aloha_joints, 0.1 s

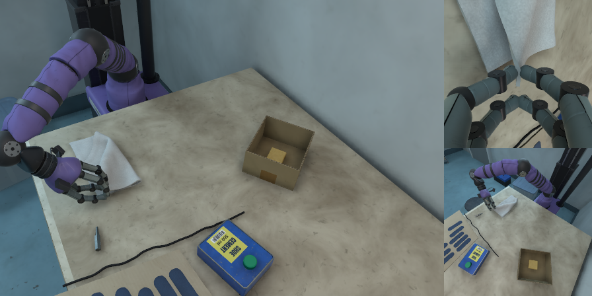R joints 31 45 -25 67 50 99 -138, 541 -265 47, 19 63 -76, 10 75 65, 0, tips 19 -7 147, 18 9 148, -18 6 147, -18 -5 148. Torso joints 260. Camera 1158 -376 801, -55 44 -71, 56 83 8
[0.546, 0.789, -0.432, 1.162, 0.868, 1.720, -2.407, 0.00, 0.019, -0.007, 0.147, 0.018, 0.009, 0.148, -0.018, 0.006, 0.147, -0.018, -0.005, 0.148, 0.260]

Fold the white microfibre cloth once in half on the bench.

[0.570, 0.812, -0.423, 1.149, 0.876, 1.733, -2.419, 0.00, 0.019, 0.004, 0.142, 0.018, -0.009, 0.140, -0.018, -0.010, 0.140, -0.018, 0.010, 0.140, 0.260]
